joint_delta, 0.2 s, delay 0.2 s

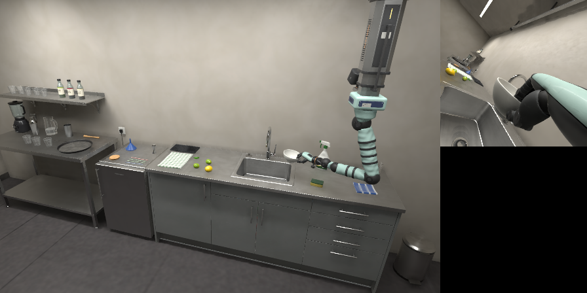R joints -54 -27 121 2 -10 0, 238 338 190, 45 58 -68, 42 54 73, 0, tips 15 38 124, 21 52 126, 5 52 125, -12 57 121, -33 71 109. Torso joints 480. Base. Camera -1832 604 1172, 90 17 -40, 18 -98 1

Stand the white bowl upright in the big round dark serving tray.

R500499500500505500500t504528487i499482492m500493496r500499500l500499500 B503628521
